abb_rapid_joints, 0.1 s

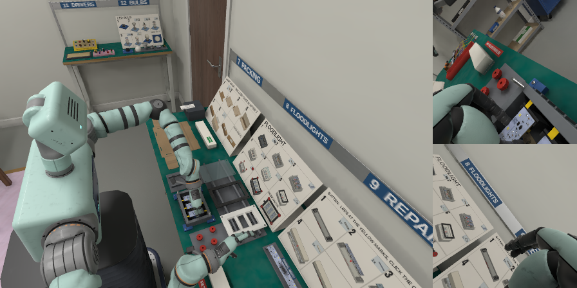R joints 8 68 -16 133 -6 -49 87, 505 -294 172, 76 0 -64, 63 17 75, 81, tips 13 -10 103, 18 89 104, 3 90 105. L joints 94 38 -102 99 105 -26 -13, 428 -40 28, 3 -3 -100, 2 100 -3, 12, tips 13 -22 104, 13 -57 105, 5 -36 59. Torso joints 225. Base. Camera 268 -573 920, 30 68 -67, 93 -38 4
T_ROB_R: MoveAbsJ [8.5,68.5,-16.3,132.6,-5.6,-48.8,86.7], vmax, fine, tool0;
T_ROB_R: g_MoveTo 80.6;
T_ROB_R: Set_thumb [12.7,-10.3,103.3];
T_ROB_R: Set_index [17.8,89.1,104.2];
T_ROB_R: Set_middle [3.4,89.6,105.2];
T_ROB_L: MoveAbsJ [93.9,37.6,-101.7,99.4,104.8,-26.4,-12.8], vmax, fine, tool0;
T_ROB_L: g_MoveTo 12.1;
T_ROB_L: Set_thumb [13.1,-21.9,104.1];
T_ROB_L: Set_index [12.8,-56.7,105.4];
T_ROB_L: Set_middle [5.3,-36.5,59.5];
Set_torso [224.9];
Set_base [0.0,0.0,0.0];

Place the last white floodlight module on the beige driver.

T_ROB_R: Set_thumb [12.6,-10.2,103.3];
T_ROB_R: Set_index [17.8,89.0,104.3];
T_ROB_R: Set_middle [3.4,89.4,105.3];
T_ROB_L: MoveAbsJ [93.8,37.5,-101.6,99.3,104.6,-26.4,-12.8], vmax, fine, tool0;
T_ROB_L: g_MoveTo 8.6;
T_ROB_L: Set_thumb [13.1,-24.0,103.6];
T_ROB_L: Set_index [13.0,-54.0,104.4];
T_ROB_L: Set_middle [5.2,-36.5,59.4];
Set_base [0.2,-0.1,0.0];
